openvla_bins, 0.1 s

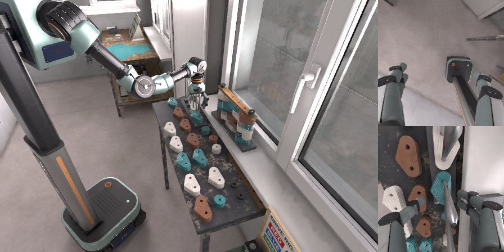R 40 -108 1216, 1 78 62, 95 -19 24, 63, tips 0 -41 145, 12 40 147, -12 40 147. L -619 -407 1483, 0 78 62, 78 39 -49, 126, tips 0 75 145, 12 -74 147, -12 -74 147. Base. Camera 782, 0 -78 -62

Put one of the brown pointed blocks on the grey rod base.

128 124 124 128 128 128 132 128 128 128 128 128 128 128 128 128 128 128 128 128 128 128 255 128 128 128 128 128 128 128 128 128 128 128 128
